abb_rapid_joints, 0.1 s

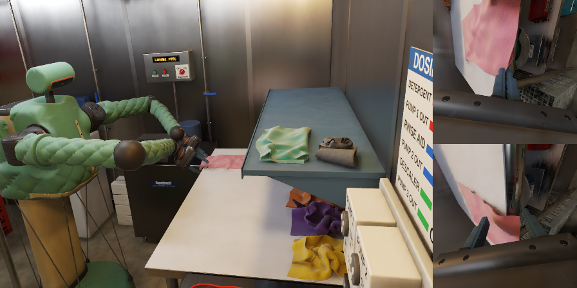R joints 92 8 -107 111 -148 74 9, 700 253 907, 73 27 -62, -58 -22 -78, 64. L joints 46 83 -63 134 26 -46 -26, 669 392 906, 80 -14 -58, -58 10 -81, 2. Torso joints 628. Base. Camera 1306 -1334 1646, -29 89 -34, 96 28 -8
T_ROB_R: MoveAbsJ [92.3,7.9,-107.4,110.7,-148.3,74.2,9.2], vmax, fine, tool0;
T_ROB_R: g_MoveTo 63.6;
T_ROB_L: MoveAbsJ [45.8,82.5,-62.9,133.5,26.3,-46.3,-25.7], vmax, fine, tool0;
T_ROB_L: g_MoveTo 2.1;
Set_torso [627.8];
Set_base [0.0,0.0,0.0];

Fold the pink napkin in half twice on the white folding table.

T_ROB_R: MoveAbsJ [92.5,8.1,-107.1,111.1,-148.4,74.4,9.5], vmax, fine, tool0;
T_ROB_R: g_MoveTo 51.6;
T_ROB_L: MoveAbsJ [45.8,82.5,-63.0,133.5,26.3,-46.3,-25.8], vmax, fine, tool0;
T_ROB_L: g_MoveTo 0.0;
Set_base [0.1,0.0,0.0];
